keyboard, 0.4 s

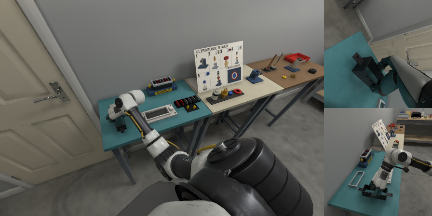R -250 600 481, -19 88 43, -91 0 -41, 46, tips 15 15 124, 24 77 125, 6 77 125, -10 40 61, -21 39 55. Base. Head -41 47. Camera 653, 0 73 68, 100 0 0

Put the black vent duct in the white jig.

> d30 r24 w8 e16 x15 ring 0 1 -2 little -1 1 -3
